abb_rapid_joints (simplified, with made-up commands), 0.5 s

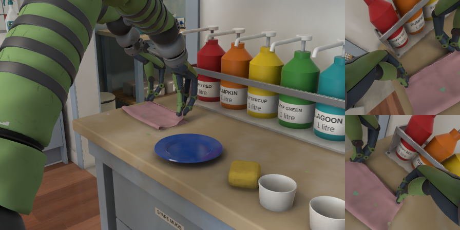R joints -48 53 -23 75 -18 38 35, 687 129 894, -10 -2 -99, 98 14 -11, 0, tips 15 29 146, 24 43 145, 6 43 144. L joints -13 30 -23 92 5 29 -26, 703 302 894, -11 2 -99, -97 21 11, 0, tips 15 -32 146, 23 -42 144, 6 -41 144. Torso joints 341. Camera 25 -624 1234, 60 72 -33, 77 -64 -1
T_ROB_R: MoveAbsJ [-47.8,53.4,-23.2,74.7,-17.8,37.9,35.2], v10, fine, tool0;
T_ROB_R: g_MoveTo 0.0;
T_ROB_R: Set_thumb [14.6,29.2,146.2];
T_ROB_R: Set_index [23.5,42.9,144.5];
T_ROB_R: Set_middle [6.2,43.0,143.7];
T_ROB_L: MoveAbsJ [-12.8,29.8,-23.2,91.5,5.5,29.4,-26.2], v10, fine, tool0;
T_ROB_L: g_MoveTo 0.0;
T_ROB_L: Set_thumb [14.8,-32.2,145.9];
T_ROB_L: Set_index [23.2,-42.0,144.3];
T_ROB_L: Set_middle [6.4,-41.5,143.8];
Set_torso [341.2];

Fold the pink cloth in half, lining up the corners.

T_ROB_R: MoveAbsJ [-48.5,52.5,-23.4,75.3,-17.9,38.4,35.4], v20, fine, tool0;
T_ROB_R: Set_thumb [14.8,32.0,146.2];
T_ROB_R: Set_index [22.9,40.3,142.9];
T_ROB_R: Set_middle [6.2,42.2,143.2];
T_ROB_L: MoveAbsJ [-13.6,28.6,-23.7,92.2,5.0,30.0,-25.8], v30, fine, tool0;
T_ROB_L: Set_thumb [15.5,-35.0,145.8];
T_ROB_L: Set_index [23.1,-43.0,143.3];
T_ROB_L: Set_middle [6.4,-43.5,143.8];
